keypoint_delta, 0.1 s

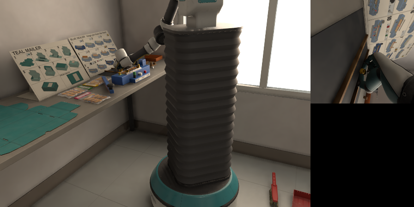R -258 489 1861, 40 68 61, -84 0 55, 8, tips 16 30 107, 18 62 108, 6 44 66, -10 42 59, -21 41 53. Base. Camera 1277, -2 38 92, 100 5 0

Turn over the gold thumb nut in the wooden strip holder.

R499502498496500502504500497t501500500i500497499m500500502r500499501l500500502 B500500500
